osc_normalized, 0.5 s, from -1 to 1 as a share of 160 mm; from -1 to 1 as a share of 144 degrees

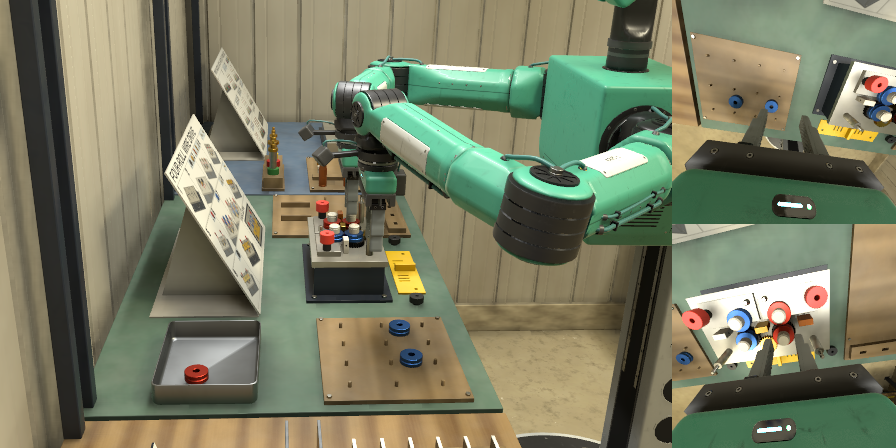R 541 -46 124, 0 1 -100, 5 -100 -1, 32. L 515 217 162, 0 0 -100, 5 -100 0, 48. Base. Camera 613 1373 633, -3 -93 -36, -100 2 3

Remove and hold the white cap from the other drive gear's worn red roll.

[0.000, -0.002, -0.094, 0.000, 0.000, 0.000, 0.42, 0.001, 0.003, -0.001, 0.000, 0.000, 0.000, 0.13, 0.000, 0.000, 0.000]
